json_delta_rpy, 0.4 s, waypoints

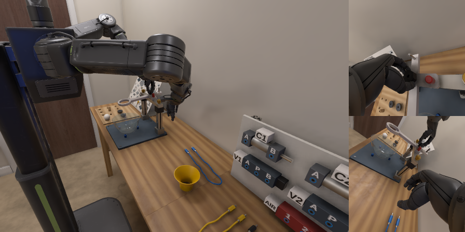R 474 -167 214, 0 0 -100, 27 96 0, 38, tips 12 14 105, 18 65 106, 4 64 106, -11 66 103, -23 67 92. L 518 146 251, 0 0 -100, -83 -56 0, 27, tips 13 -21 104, 20 -60 105, 5 -60 104, -8 -34 52, -17 -33 47. Base. Camera 59 -813 590, 50 75 -44, 83 -55 2

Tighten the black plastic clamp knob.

{"right": {"position": {"x": 0.1, "y": 1.9, "z": 0.2}, "grip": 0.48, "thumb": {"thumb_x": 0.0, "thumb_y": -0.8, "thumb_z": 0.0}, "index": {"index_x": 0.0, "index_y": 0.1, "index_z": 0.0}, "middle": {"middle_x": 0.0, "middle_y": 0.1, "middle_z": 0.0}, "ring": {"ring_x": 0.0, "ring_y": 0.1, "ring_z": 0.0}, "little": {"little_x": 0.0, "little_y": 0.6, "little_z": 0.1}}, "left": {"position": {"x": -1.1, "y": 2.6, "z": -0.5}, "rotation": {"roll": -0.2, "pitch": 0.0, "yaw": -56.2}, "grip": 0.15, "thumb": {"thumb_x": 2.8, "thumb_y": -33.7, "thumb_z": -14.8}, "index": {"index_x": -2.1, "index_y": 19.0, "index_z": -5.9}, "middle": {"middle_x": -0.1, "middle_y": 17.0, "middle_z": -6.9}, "ring": {"ring_x": 0.0, "ring_y": 0.0, "ring_z": -2.7}, "little": {"little_x": -0.2, "little_y": 0.2, "little_z": -3.1}}, "base": {"forward": 0.1, "left": 0.1, "turn_left": 0.0}}
